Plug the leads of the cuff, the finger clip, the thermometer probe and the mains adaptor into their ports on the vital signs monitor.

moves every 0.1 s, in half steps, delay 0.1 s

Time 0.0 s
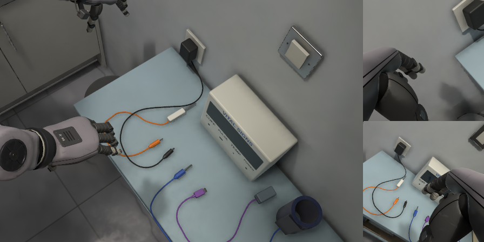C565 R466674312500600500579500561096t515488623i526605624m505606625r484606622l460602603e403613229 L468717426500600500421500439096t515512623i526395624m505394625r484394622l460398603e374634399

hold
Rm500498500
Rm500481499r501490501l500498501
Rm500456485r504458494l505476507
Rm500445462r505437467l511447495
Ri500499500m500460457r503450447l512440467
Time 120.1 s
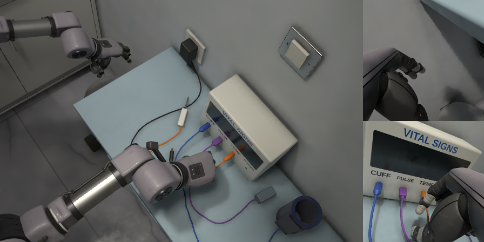C565 R532735327510594532596482522010t515528624i522562625m505544574r489540566l473538559e431698271 L468779426500600500421500439096t515512623i526395624m505394625r484394622l460398603e374696399

R468504508512518512500
R469506510511518510500
R469508510511520510500
R468512513514520510500
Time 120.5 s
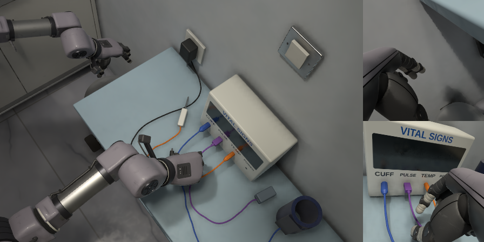C565 R524736329508592539599489506010t515529624i522563625m505544575r489540566l473538559e425701270 L468779426500600500421500439096t515512623i526395624m505394625r484394622l460398603e374696399

R471514511514518510500
R473514510512518512500
R477516509512518512500
R479518508512518512500
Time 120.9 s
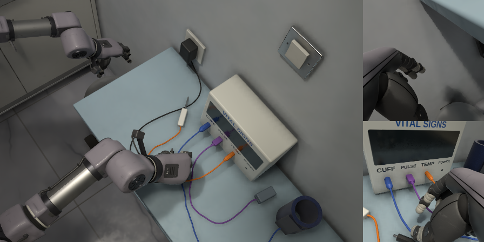C565 R518739332507588547600497491010t515529624i522563625m505544575r489540566l473538559e419704271 L468779426500600500421500439096t515512623i526395624m505394625r484394622l460398603e374696399

R480518505512520512500
R481520507514520510500
R485522507512520509500
R490524506512520512500
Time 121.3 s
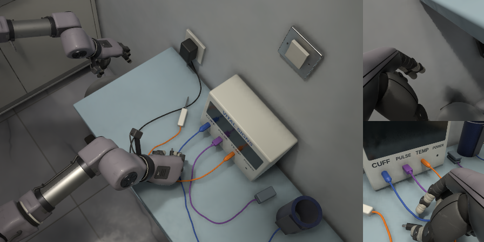C565 R514743334507584554597507476010t515529624i522563625m505544575r489540566l473538559e415706273 L468779426500600500421500439096t515512623i526395624m505394625r484394622l460398603e374696399

R493518504511514510500
R497508502505506504500
hold
hold
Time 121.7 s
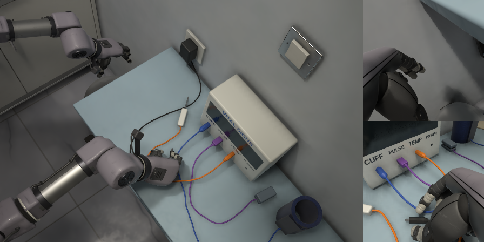C565 R512746335508581558594514468010t515529624i522563625m505544575r489540566l473538559e413708275 L468779426500600500421500439096t515512623i526395624m505394625r484394622l460398603e374696399

hold
R501506502
R501514502
R498518501
R500518500
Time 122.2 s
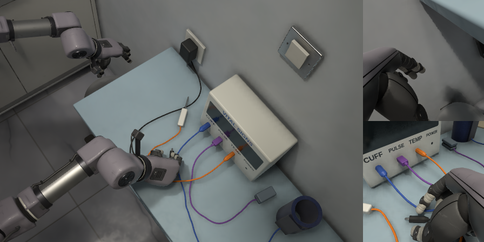C565 R513748335508581558594514469010t515529624i522563625m505544575r489540566l473538559e412708276 L468779426500600500421500439096t515512623i526395624m505394625r484394622l460398603e374696399

R502516499
R504510502
R507508500
R509506499
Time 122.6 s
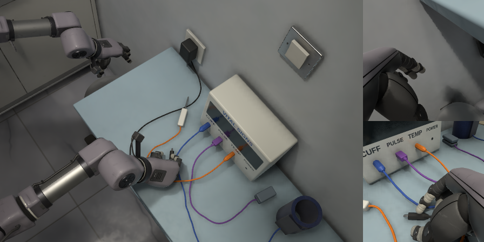C565 R513751335508581558594513469010t515529624i522563625m505544575r489540566l473538559e412709278 L468779426500600500421500439096t515512623i526395624m505394625r484394622l460398603e374696399

R512502497
R512504497
R511506498
R507508500
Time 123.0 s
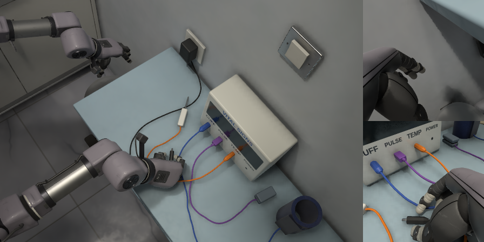C565 R515752335508581558594514469010t515529624i522563625m505544575r489540566l473538559e414708278 L468779426500600500421500439096t515512623i526395624m505394625r484394622l460398603e374696399

R504510500
R503510501
R500510500
R498508501
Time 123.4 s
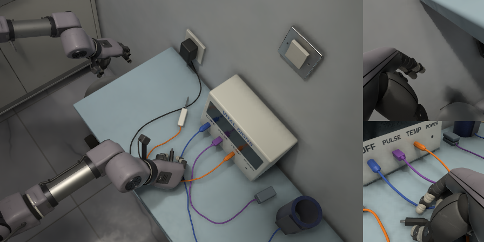C565 R517754335508581558594514469010t515529624i522563625m505544575r489540566l473538559e415708279 L468779426500600500421500439096t515512623i526395624m505394625r484394622l460398603e374696399

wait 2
Ri500501501
hold
Rt500501500i500500501
R497504499t500505500i500497500
Ri500494500
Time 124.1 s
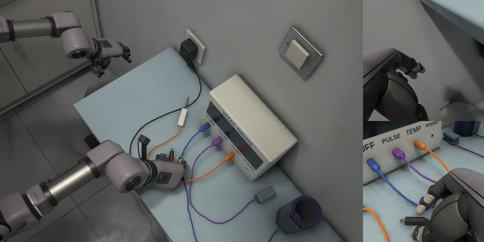C565 R517755335508581558594513469009t515529624i522563626m505544575r489540566l473538559e414708280 L468779426500600500421500439096t515512623i526395624m505394625r484394622l460398603e374696399

Rt500504500
Rt500504500i500494500
Rt500504500i500493499
Rt500502499i500495498
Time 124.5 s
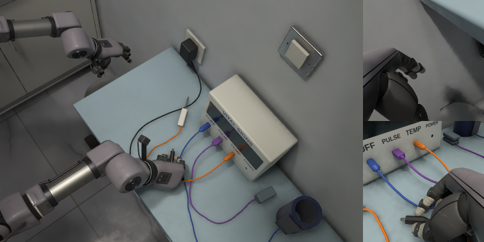C565 R517755335508581558594513469003t515534625i521558626m505544575r489540566l473538559e414708280 L468779426500600500421500439096t515512623i526395624m505394625r484394622l460398603e374696399

Rt500508498i499490497m500500498r500501499l500500499
Rt501512496i499487495m500500497r500500497l500500497
Rm500500497
Rm500500497r500500497l500500498
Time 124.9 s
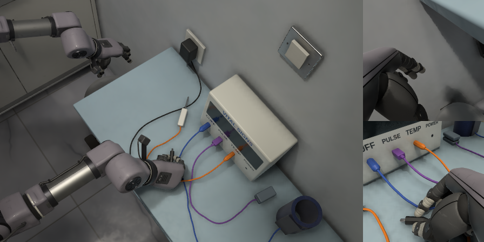C565 R516755335508581558594513469000t515534624i521556626m505544573r489540565l473538558e414708280 L468779426500600500421500439096t515512623i526395624m505394625r484394622l460398603e374696399

Rm500500497r500500497l500500498
hold
Rm500500497r500500497l500500498
hold
R497502499m500500497r500501497l500501498
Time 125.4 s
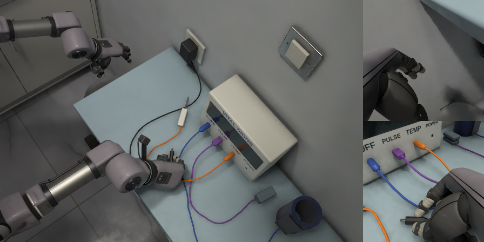C565 R516755335508581559594513469000t515535624i521556626m505544569r489540560l473538555e414708280 L468779426500600500421500439096t515512623i526395624m505394625r484394622l460398603e374696399

R497496499
R497490499t501511497m500500497r500501498l500501498
R498484501t501508498i499491497r500501499
R499482503t502505499i500494498m500501499r500501500l500501500
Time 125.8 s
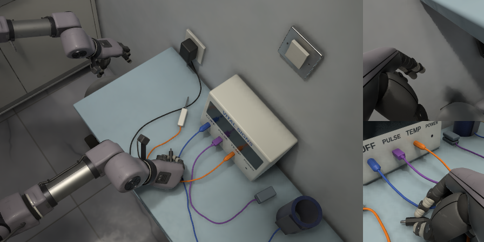C565 R516754335508581558594514468000t514535624i521555626m505544566r488541557l473539553e414708279 L468779426500600500421500439096t515512623i526395624m505394625r484394622l460398603e374696399

R498482501m500500502r500501502l500500501
R500482500500502500500r500500503l500500502
R502476499500506500500m500500503
R505472497500512500500
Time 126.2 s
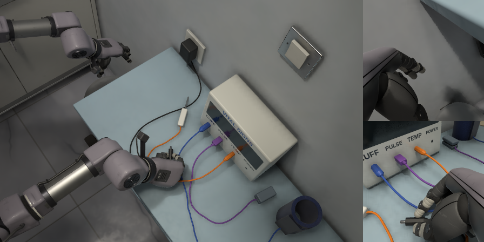C565 R516750335508581558594513468001t514534625i521556626m505544566r488542559l473539553e414708278 L468779426500600500421500439096t515512623i526395624m505394625r484394622l460398603e374696399

R509472492500516500500
R513474487500516500500
R519478481500514500500
R523482476500514500500
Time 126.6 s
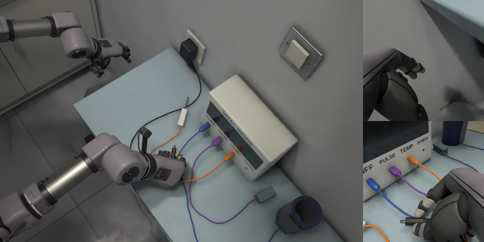C565 R518744333514581557590514458001t514534625i521555626m505544568r488542560l473539554e415708278 L468779426500600500421500439096t515512623i526395624m505394625r484394622l460398603e374696399

R526486477500516500500
R529488478499516498500
R531490478499516498500
R535494476500516500500
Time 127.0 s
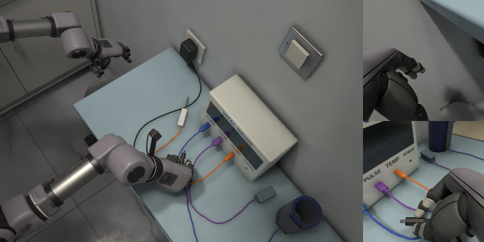C565 R524740328521581555584513448001t514534625i521555626m505544568r488542560l473539554e419706277 L468779426500600500421500439096t515512623i526395624m505394625r484394622l460398603e374696399

R535496476500516500500
R535500476498516501500
R534502479498514501500
R537502480500516500500
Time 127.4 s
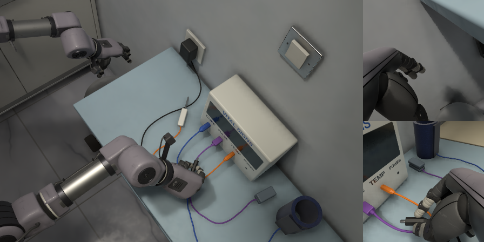C565 R532740323527581552577513438001t514534625i521555626m505544568r488542560l473539554e424705279 L468779426500600500421500439096t515512623i526395624m505394625r484394622l460398603e374696399

R535502481500516500500
R533502485500516500500
R534506486499516498500
R536508490499516498500
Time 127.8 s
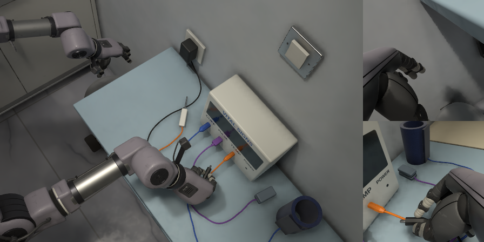C565 R540740318533581549570514430001t514534625i521555626m505544568r488542560l473539554e430703282 L468779426500600500421500439096t515512623i526395624m505394625r484394622l460398603e374696399

R535508492500514500500
R534506493500514500500
R531506497500516500500
R528506504498516501500t501507498i499493498
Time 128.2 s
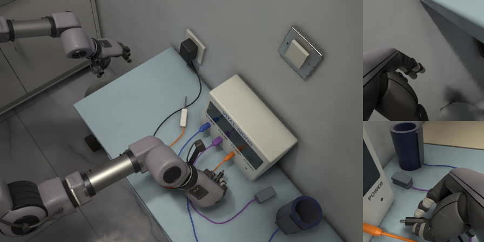C565 R548742316539581545561514422001t514534625i521555626m505544568r488542560l473539554e435701289 L468779426500600500421500439096t515512623i526395624m505394625r484394622l460398603e374696399

R529506505498516501500i499494498
R529506505499516498500i499493497
R529508508499516498500t502506499i500494498
R526508512500516500500r500500501l500499501
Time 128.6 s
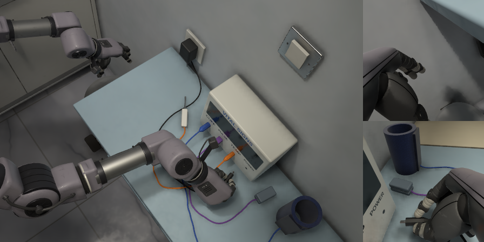C565 R554743317543581539552513415001t513534624i521555626m505544568r488542560l473539554e441698298 L468779426500600500421500439096t515512623i526395624m505394625r484394622l460398603e374696399

R522504512500516500500
R516502511500516500500
R511502510
R505502509
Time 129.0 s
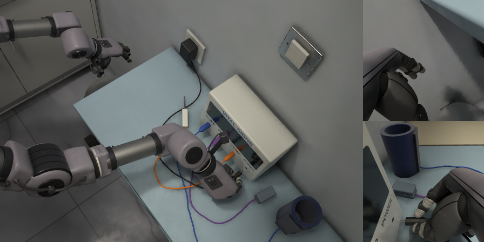C565 R559744319547581535542514410001t514534625i521556626m505544568r488542560l473538555e447693307 L468779426500600500421500439096t515512623i526395624m505394625r484394622l460398603e374696399

R502500503
hold
R500500500
hold
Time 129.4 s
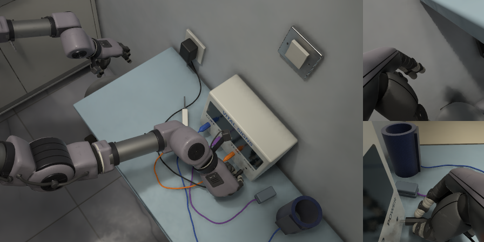C565 R560744320548581534540514409001t514534625i521556626m505544568r488542561l473538555e448691309 L468779426500600500421500439096t515512623i526395624m505394625r484394622l460398603e374696399

R500500500500502500500
R503496501497504502500
R503492501496506505500
R504494502
R504498502500502500500
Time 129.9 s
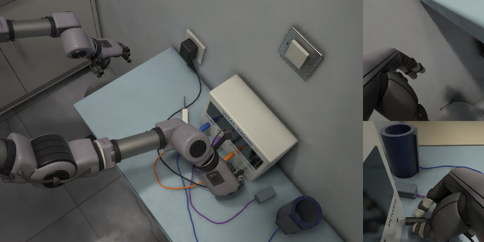C565 R561744320548582531537513408001t514534625i521556626m505544568r488542561l473538555e449690311 L468779426500600500421500439096t515512623i526395624m505394625r484394622l460398603e374696399

R503500501
R504498502
R504498502
R502498503
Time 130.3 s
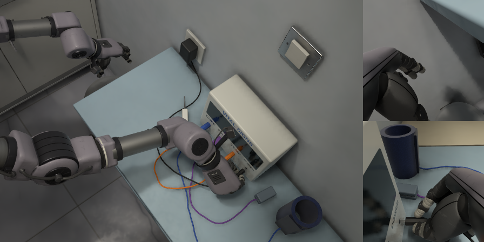C565 R561743321548582530537513408001t514534625i521556626m505544568r488542561l473538555e450689312 L468779426500600500421500439096t515512623i526395624m505394625r484394622l460398603e374696399

R502500503
R505500504
hold
hold
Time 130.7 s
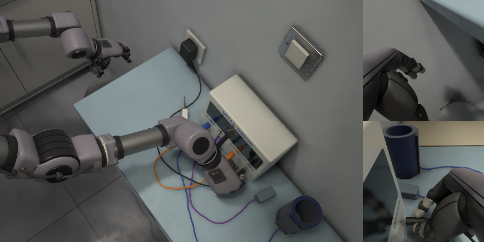C565 R562743321548582530537513408001t514534625i521556626m505544568r488542561l473538555e451688313 L467779426500600500421500439096t515512623i526395624m505394625r484394622l460398603e374696399

Rt502507498i499492497r500500499
Rt502508498i499491497m500500499l500501499
Rt502511497i499488496r500500498
R502500503500502500500t503518494i498481492m500500498l500501499
R502500503500504500500t505526489i498474486m500500498r500501498l500500498
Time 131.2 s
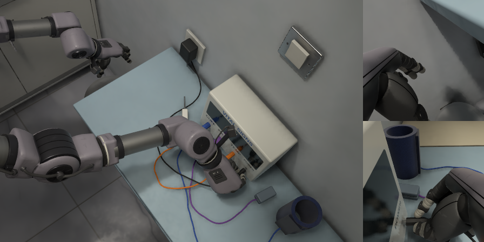C565 R562743321548582530536513408000t513535625i521555626m505544567r488542559l473539554e451688313 L468779426500600500421500439096t515512623i526395624m505394625r484394622l460398603e374696399

R504500507500504500500i498474486m500500498r500501498l500501498
R504498510t506526489i498473486m500500498l500501498
R504500510500502500500r500500499
R505500511m500501498
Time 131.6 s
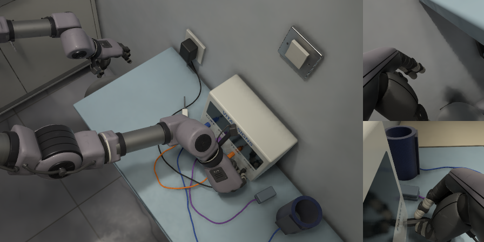C565 R563743321549583528534512407000t511537624i521554626m505544564r488543557l472540552e452686315 L468779426500600500421500439096t515512623i526395624m505394625r484394622l460398603e374696399

R505500511502502499500
R506500513
Rt509524490r500501499
Rt506517493i499483491
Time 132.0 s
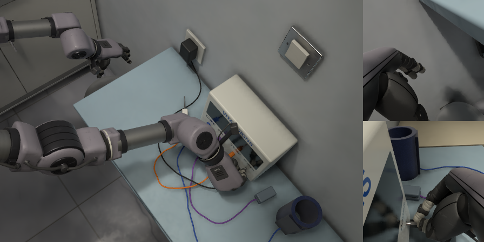C565 R564743323550582528532513406000t511544622i520546623m505545563r488542557l472540551e453684316 L467780426500600500421500439096t515512623i526395624m505394625r484394622l460398603e374696399

R498506501t505510497i499490495m500499501
Rm500499502r500499501
Rt506512496i499489494l500499501
R495506496499498503500t506514495i499488494
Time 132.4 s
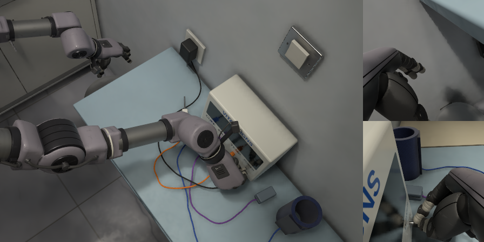C565 R564742323550582528533513406000t510544622i520545623m505544564r488543556l472540551e454684317 L468779426500600500421500439096t515512623i526395624m505394625r484394622l460398603e374696399

R493506493499496503500t506512495m500500499l500500499
Rt506511496i499490495r500501499l500501499
Rt506510496i499490495m500501499
R497504499500500500500t506509497i499491496
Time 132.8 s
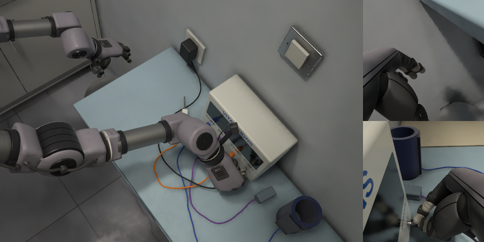C565 R563743322548582529534513407000t510544622i520545623m505544563r488543556l472540551e453685316 L468779426500600500421500439096t515512623i526395624m505394625r484394622l460398603e374696399

hold
Ri499491496
Rt505509497
R497502499m500500499
R497500499
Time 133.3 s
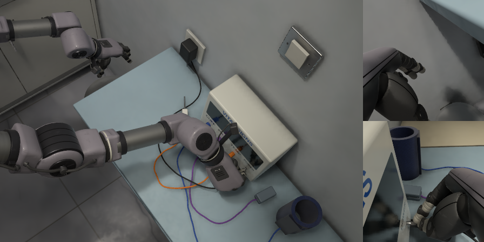C565 R563743322549582529534513407000t511544622i520546624m505545563r488543556l472540551e453685315 L468779426500600500421500439096t515512623i526395624m505394625r484394622l460398603e374696399

R499498498t505507498i499493497
Rt505503500i500497499
R500498500t505502500i500498499m500499501r500499501
Rt505504499i500495498
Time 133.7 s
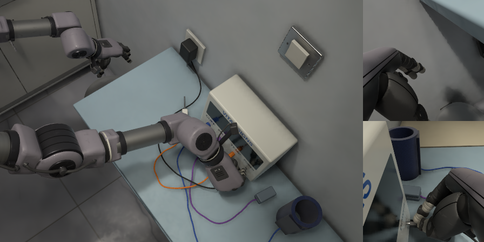C565 R563742322548582529534513407000t511543623i520547624m505545562r488543556l472540551e452686315 L468779426500600500421500439096t515512623i526395624m505394625r484394622l460398603e374696399

Rt504507498i499493497m500500501
Rt504508498i499492497
Rt504508497r500501499
R498500501t504503499i500498499m500499502r500500502l500499502
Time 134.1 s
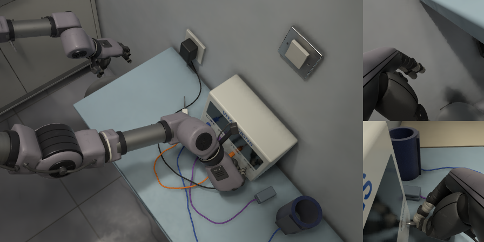C565 R563742322549582529534513407000t511543623i520547624m505545563r488542557l472540551e452686315 L468779426500600500421500439096t515512623i526395624m505394625r484394622l460398603e374696399

R497500499t504493500i501510501m500499507r500499505l500499504
Rt504487501i502518502m500499509r500496508l501497506
R498502497t503488501i501516501m500499507r500498507l501498506
Rt501492501i501510500m500500504
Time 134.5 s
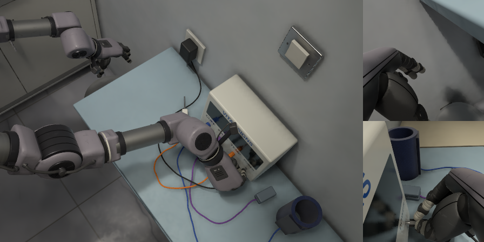C565 R563742322548582529534513407000t514537623i521554625m505543570r489541561l473539555e452686315 L468779426500600500421500439096t515512623i526395624m505394625r484394622l460398603e374696399

Rm500500502l500500502
R499500498r500500501
Ri500501500
hold
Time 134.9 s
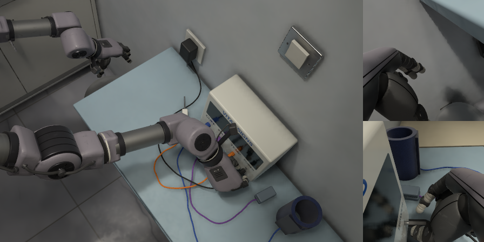C565 R562742322548582529534513407010t515529624i522564625m505543574r489540566l473537559e452687314 L468779426500600500421500439096t515512623i526395624m505394625r484394622l460398603e374696399

hold
R499502503498498497500
R498506501496498490500
R497508499495496489500
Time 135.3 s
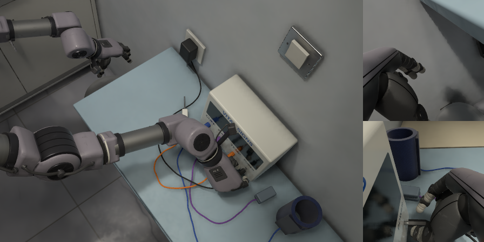C565 R562743322550582529535511407011t515528624i522565625m505543574r489540566l473537559e451687314 L468779426500600500421500439096t515512623i526395624m505394625r484394622l460398603e374696399

R497510499494496487500
R499510498493496485500
R499510498493494485500
R496508498494494487500
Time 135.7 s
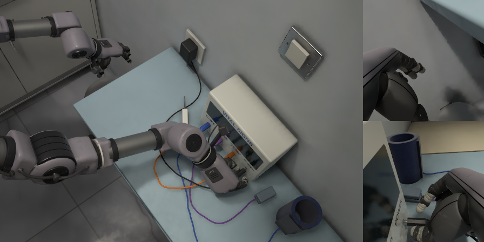C565 R562744321557578526539503408011t515528624i522565625m505543574r489540566l473537559e448691313 L468779426500600500421500439096t515512623i526395624m505394625r484394622l460398603e374696399

R497506499495496489500
hold
R500502500
hold
